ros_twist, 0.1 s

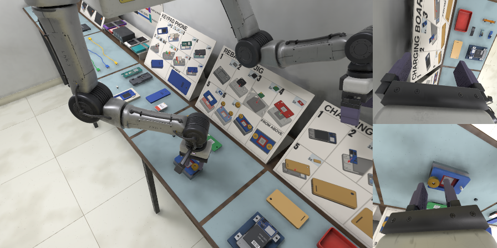R 342 -49 67, 0 0 -100, -84 -54 0, 38. L 617 273 329, 38 0 -93, 0 -100 0, 94. Base. Camera 683 -358 747, -54 43 -73, 62 79 0

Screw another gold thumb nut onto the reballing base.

right_twist: {linear: {x: -0.064, y: 0.041, z: 0.031}, angular: {x: 0.00, y: 0.00, z: 0.48}}
right_gripper: {position: 0.038}
left_twist: {linear: {x: 0.000, y: 0.000, z: 0.000}, angular: {x: 0.00, y: 0.00, z: 0.00}}
left_gripper: {position: 0.094}
cmd_vel: {linear: {x: 0.000, y: 0.000}, angular: {z: 0.00}}
